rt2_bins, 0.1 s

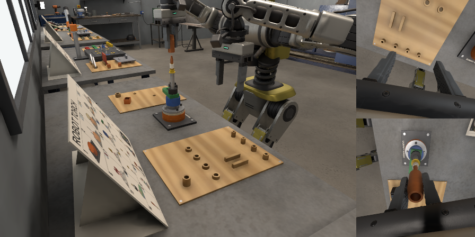R 421 -1 1088, 0 -1 -100, 97 26 -1, 24. L 371 287 1010, 0 0 -100, 17 -99 0, 70. Base. Camera 814 836 1236, -40 -81 -44, -89 45 -2

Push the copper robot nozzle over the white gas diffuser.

0 128 128 127 128 128 128 255 128 128 128 128 128 128 94 128 128 128
